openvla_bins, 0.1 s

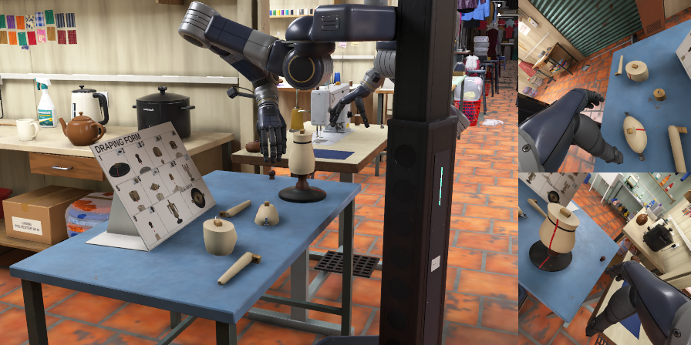R 319 -171 1924, 1 97 23, -97 -5 24, 96, tips 15 -12 123, 21 106 124, 4 106 125, -13 106 122, -28 105 102. L 19 -52 1558, 0 97 23, -13 -22 97, 96, tips 15 12 123, 21 -106 124, 4 -106 125, -13 -107 122, -27 -103 103. Base. Camera 520, -1 -97 -24

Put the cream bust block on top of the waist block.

128 128 128 128 128 128 255 128 128 128 128 128 128 128 128 128 128 128 128 128 128 128 121 135 117 128 104 122 255 128 128 128 128 128 128 128 128 128 128 128 128 128 128 128 128 128 128
